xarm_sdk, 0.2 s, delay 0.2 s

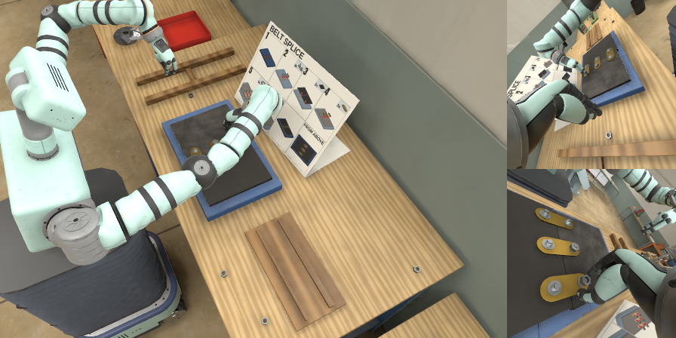R 591 18 913, 0 1 -100, -65 76 1, 19, tips 12 17 104, 13 61 105, 5 36 62. L 470 272 1003, -1 1 -100, -42 91 1, 0, tips 11 -41 102, 17 -35 103, 3 -39 104. Base. Camera 290 -717 1887, 25 50 -83, 90 -44 0
right.set_servo_cartesian([591.2, 18.1, 912.6, 179.7, 0.4, -139.6])
right.set_gripper_position(197)
right.move_thumb(12.4, 17.5, 104.0)
right.move_index(12.7, 61.5, 105.2)
right.move_middle(5.4, 36.1, 62.1)
left.set_servo_cartesian([470.2, 272.2, 1002.9, 179.4, -0.5, -155.1])
left.set_gripper_position(0)
left.move_thumb(11.0, -41.4, 101.7)
left.move_index(17.3, -34.9, 102.8)
left.move_middle(3.4, -39.2, 104.0)
base.move(0.0, 0.0, 0.0)

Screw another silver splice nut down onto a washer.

right.set_servo_cartesian([590.6, 16.7, 913.0, 180.4, 0.1, -139.7])
right.set_gripper_position(199)
right.move_thumb(12.3, 17.3, 104.0)
right.move_index(12.7, 61.3, 105.0)
right.move_middle(5.4, 36.8, 61.4)
left.set_servo_cartesian([470.3, 270.9, 1003.8, 179.4, -0.4, -155.1])
left.move_thumb(14.4, -47.0, 99.4)
left.move_index(17.0, -33.3, 101.9)
left.move_middle(3.6, -37.2, 103.0)
